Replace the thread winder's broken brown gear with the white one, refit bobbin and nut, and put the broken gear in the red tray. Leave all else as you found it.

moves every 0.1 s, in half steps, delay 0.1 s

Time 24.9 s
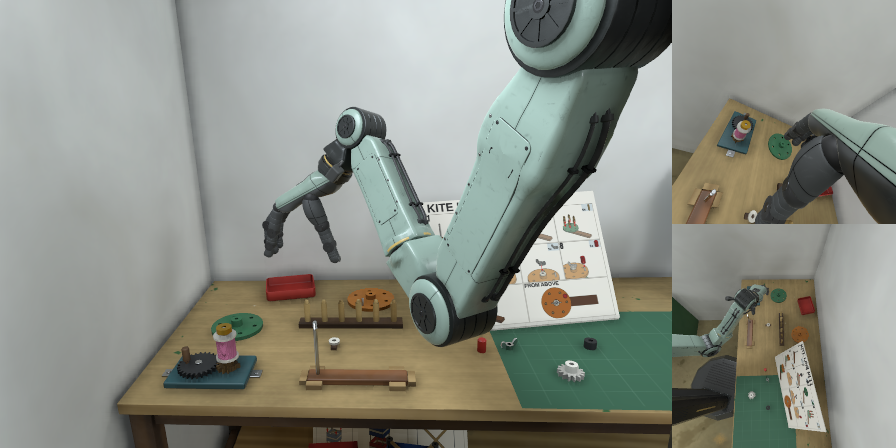C517 R480582473500600500408500538116t519487648i527625649m505626650r484626645e538580408

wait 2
Ri501500500m501500500r500488501
Ri502500500m502500500r500451492
Ri503500500m502500500r502430465
Rm502500500r503439437
Rr504471444
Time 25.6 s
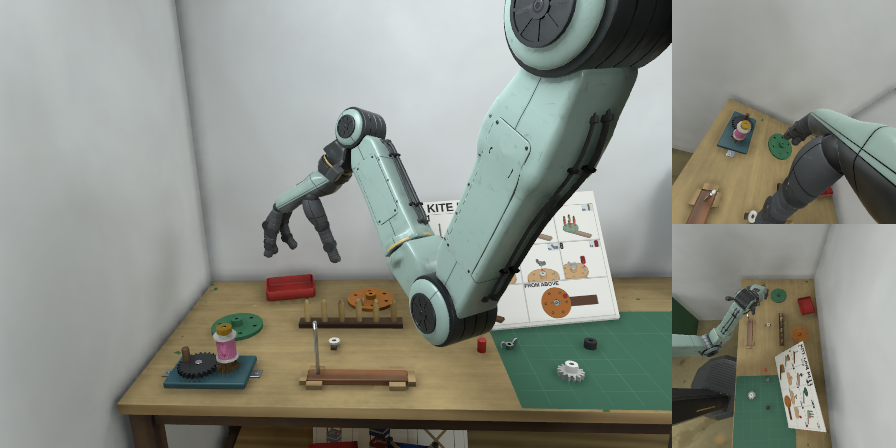C517 R480582473500600500408500538116t519487648i529625649m507626650r483578636e538580408

hold
Rr500500491
hold
R500496500
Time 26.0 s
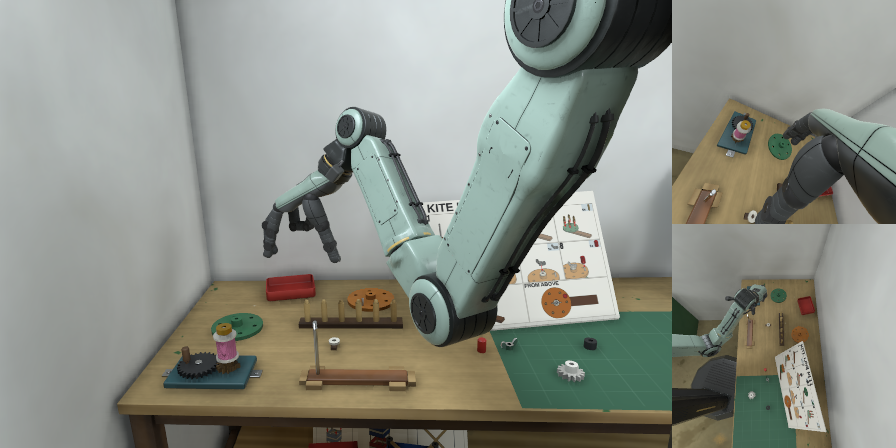C517 R480582473500600500408500538116t519487647i530625649m508626650r487549581e538580408

R500488500e500488500
R500476500e501476498
R500466500e501464498
R501458498e500458500
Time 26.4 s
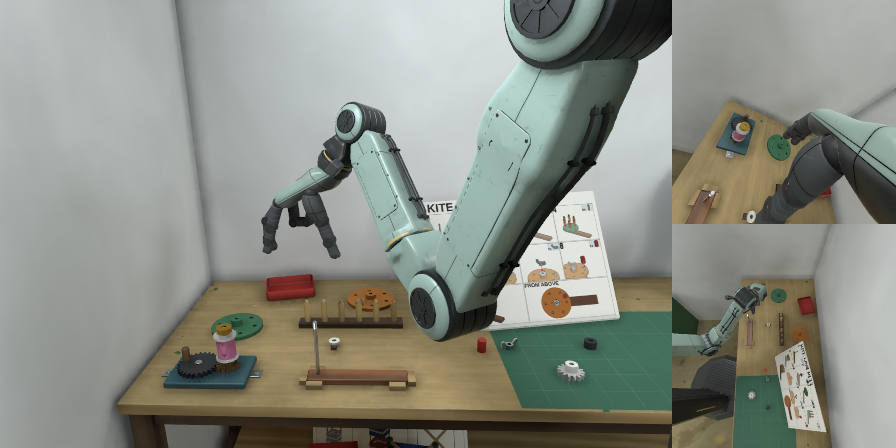C517 R479578473500600500408500538116t519487647i530625649m508626650r487548580e538575408

R500450500e499456504
R500450500e496456505
R500454500e499458504
R500460500e500460500
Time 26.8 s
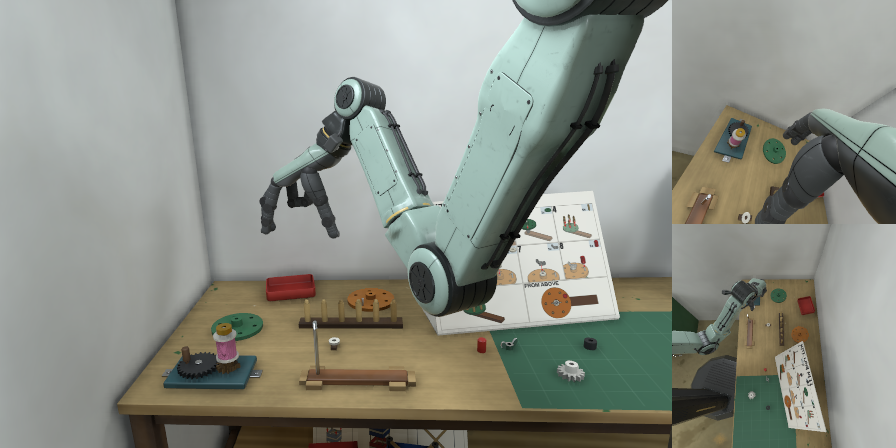C517 R480568473500600500408500538116t519487647i530625649m508626650r487548580e537568409

R500462500e501460498
R501460498e501460498
R501458498e500460500
R500458500e500460500
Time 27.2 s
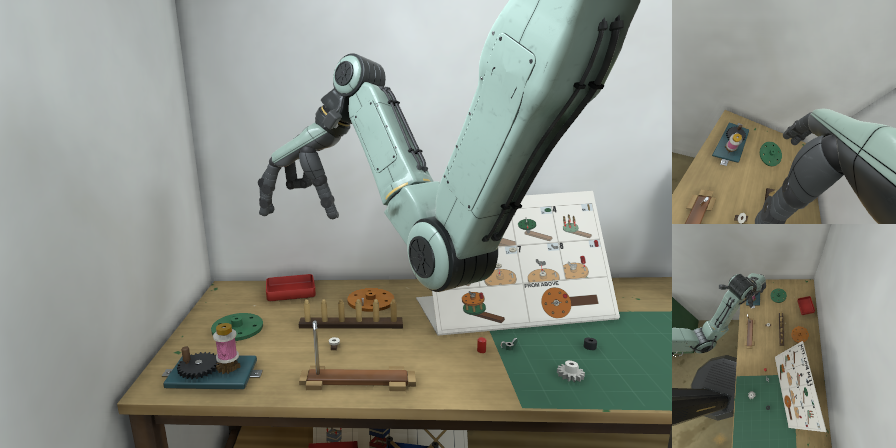C517 R480559473500600500408500538116t519487647i530625649m508626650r487548580e537559409

R500460500e500460500
R500462500e500460500
R500462500e500460500
R500460500e500460500
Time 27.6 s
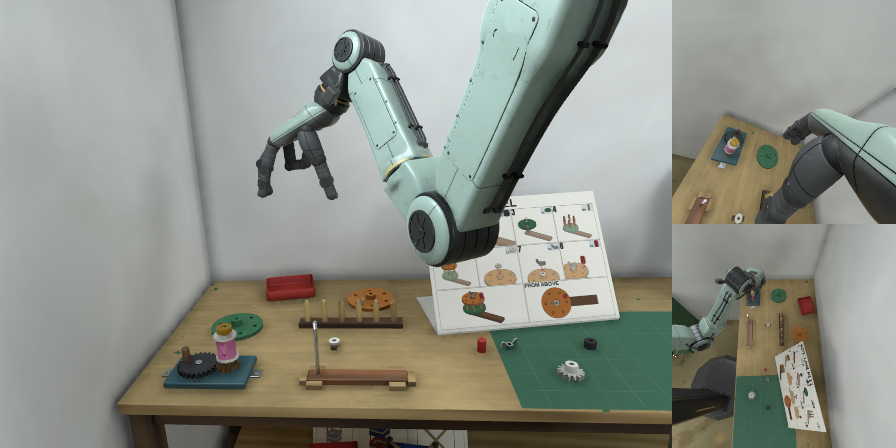C517 R480550473500600500408500538116t519487647i530625649m508626650r487548580e537550409

R500460500e501460498
R500460500e501460498
R500462500e501460498
R500468500e501462496
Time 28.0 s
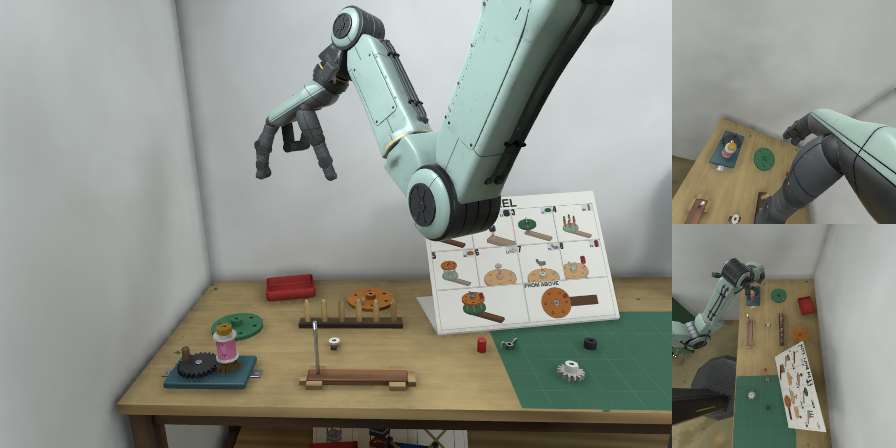C517 R480541473500600500408500538116t519487647i530625649m508626650r487548580e537541409

R500478500e504470493
R500488500e501484496
hold
hold
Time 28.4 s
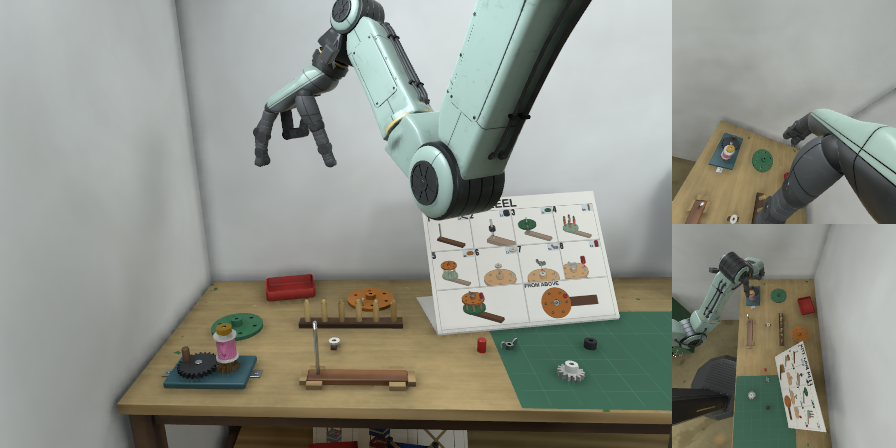C517 R480536473500600500408500538116t519487647i530625649m508626650r487548580e538535408

B500500499
B502500495
B504500488
R498500499 B507500480
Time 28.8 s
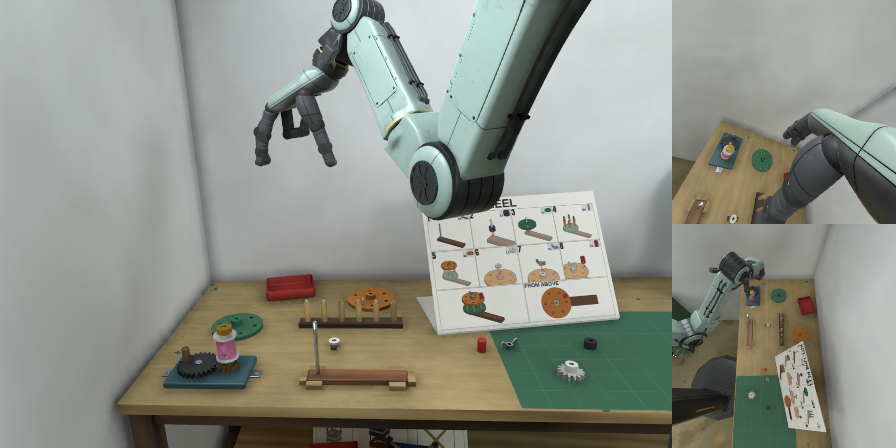C517 R480536474500600500408500539116t519487647i530625649m508626650r487548580e538535408

B509500473
R499500502 B511500466
R501500502 B514500460
B516499454
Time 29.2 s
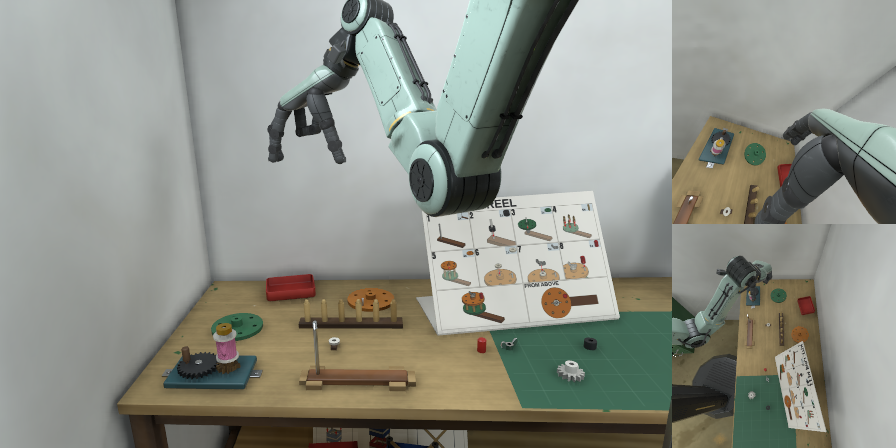C517 R486536482500600500411500546116t519487647i530625649m508626650r487548580e538535412

B517499449
B519499445
R502500501 B521499442
B522499438
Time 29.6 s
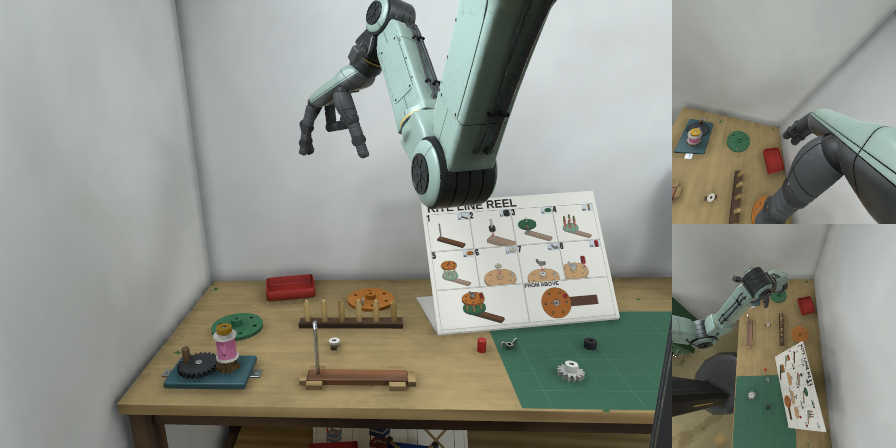C517 R499536498500600500419500559116t519487647i530625649m508626650r487548580e540535421

B522499435
B522498433
B523498433
B523498436
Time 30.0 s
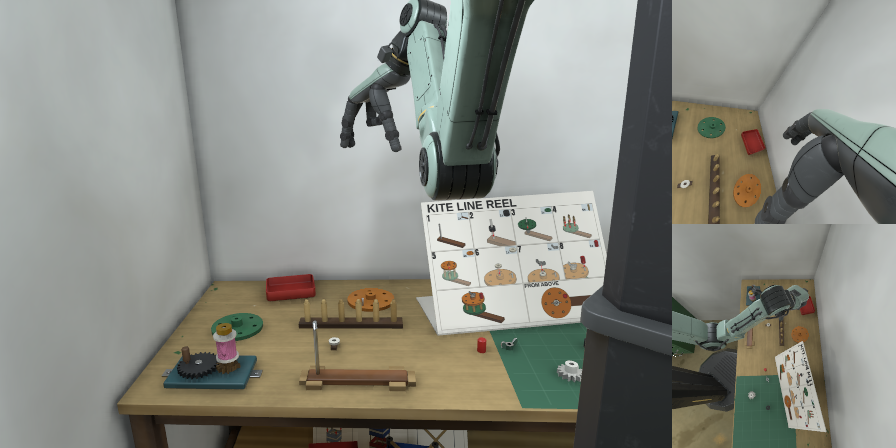C517 R523536517500600500435500576116t519487647i530625649m508626650r487548580e546535434

B522499437
B521499438
B521499439
B520499443
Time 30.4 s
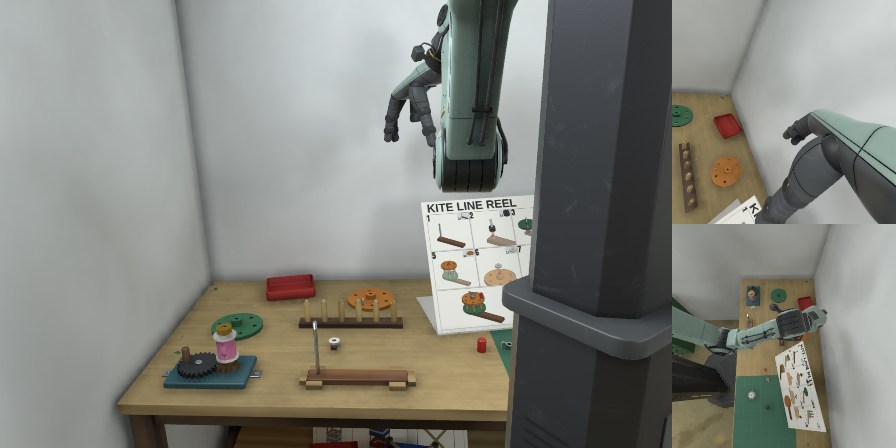C517 R543536528500600500449500586116t519487647i530625649m508626650r487548580e551535441

B518499448
B516499453
B514499458
B512499464
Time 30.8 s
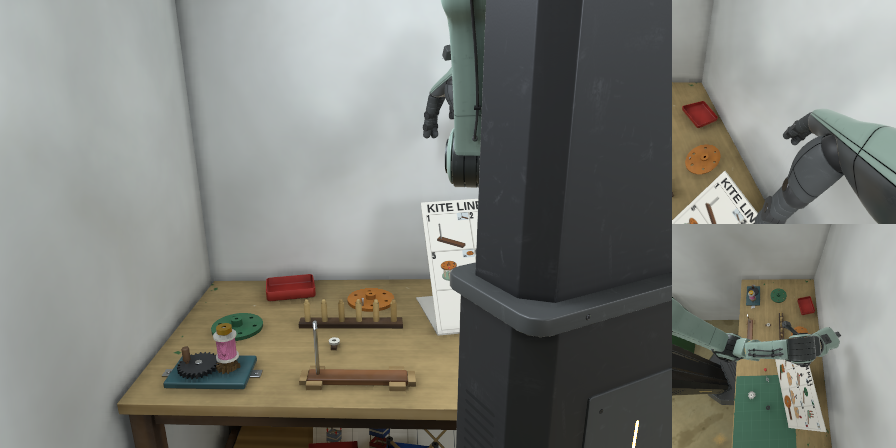C517 R564536535500600500464500593116t519487647i530625649m508626650r487548580e557535448

B510499471
R498498499 B508499479
B505499486
R496500499 B502499493
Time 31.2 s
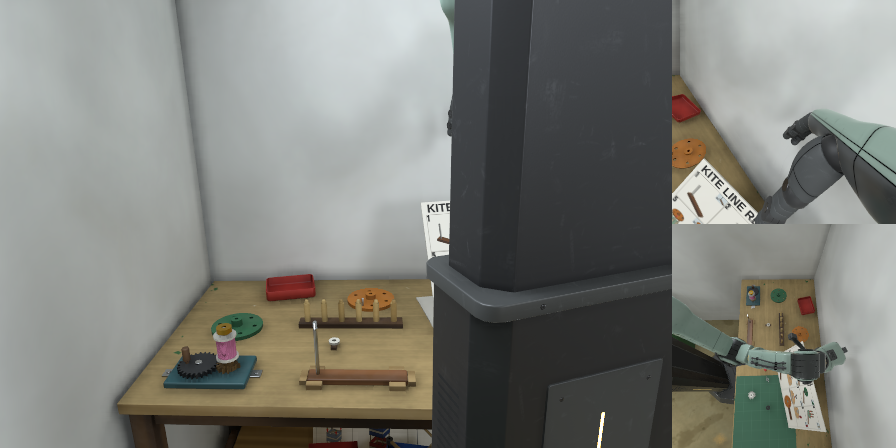C517 R577536538500600500473500596116t519487647i530625649m508626650r487548580e562535451

hold
hold
R500498500
hold
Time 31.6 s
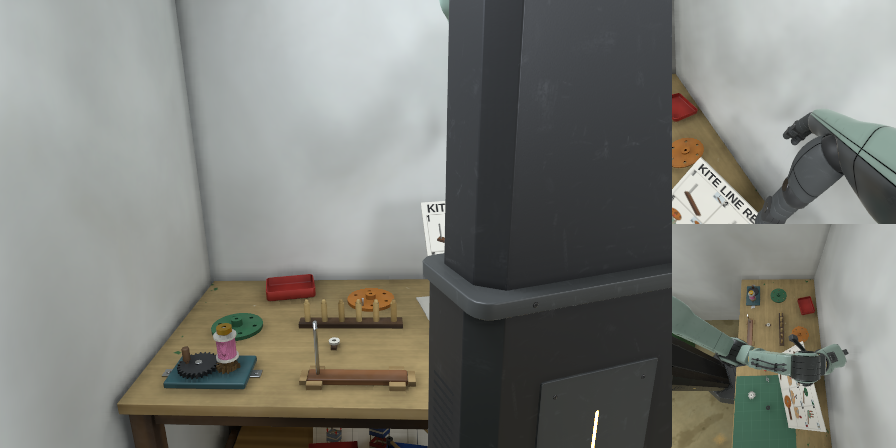C517 R578536537500600500474500596116t519487647i530625649m508626650r487548580e562535451

hold
hold
hold
R477510485500504500500t500502501i500495501m500498500 B500500500
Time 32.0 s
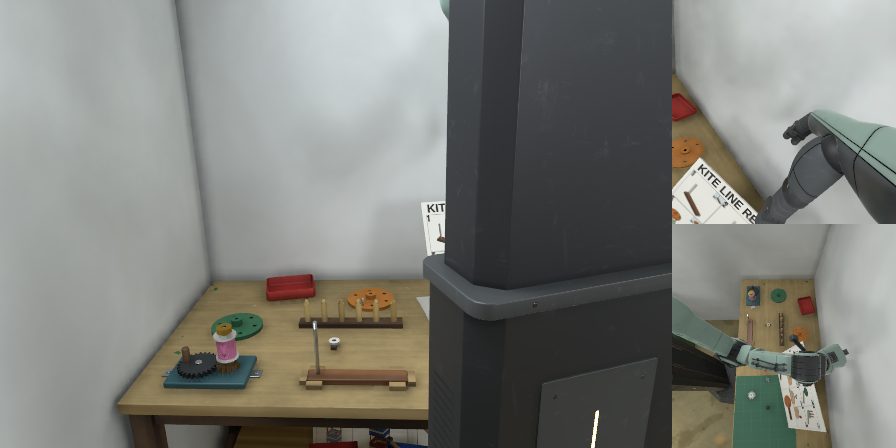C517 R578536538500600500474500596116t519487647i530625649m508626650r487548580e562535451

R453520473500508500500t500505501i500492501m500494500
R428532460500512500500t500509501i500490500m500491500
R410540449500516500500t500511501i500490500m500490500
R402544442500518500500t500510501i500490500m500489500
